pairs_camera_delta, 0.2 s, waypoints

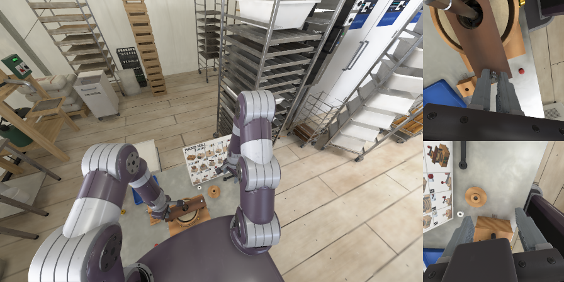R 107 192 776, 0 68 73, 68 53 -50, 68. L -225 363 707, 0 68 73, -14 72 -68, 15. Base. Camera 979, 0 -68 -73

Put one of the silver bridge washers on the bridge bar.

R: position x=-1 y=+0 z=+0 rotation rx=-0.2 ry=-0.1 rz=+0.1 | L: position x=+0 y=+8 z=+9 rotation rx=+0.1 ry=+0.0 rz=+0.0 grip=-14 | base forward=+0 left=+0 turn_left=+0.0
